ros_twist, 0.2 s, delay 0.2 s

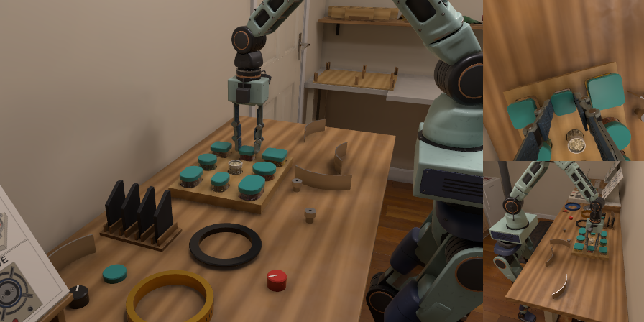R 527 2 69, 0 1 -100, -100 -2 0, 41. Base. Camera 149 1008 496, 33 -85 -41, -93 -37 0

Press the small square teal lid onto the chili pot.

twist: {linear: {x: 0.000, y: 0.001, z: 0.004}, angular: {x: 0.02, y: 0.00, z: 0.00}}
gripper: {position: 0.055}
cmd_vel: {linear: {x: 0.000, y: 0.000}, angular: {z: 0.00}}
